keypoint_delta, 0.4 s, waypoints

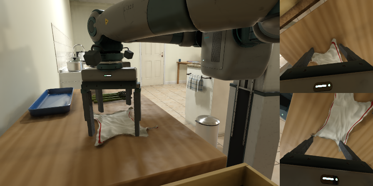R -99 203 620, 0 100 0, -77 0 -64, 115. L -72 204 406, 1 100 0, -100 1 6, 112. Base. Camera 235, 0 24 97, 100 2 0

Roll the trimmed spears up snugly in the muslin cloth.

R531497487467499523534500479 L475496498516501535484501462 B500500500
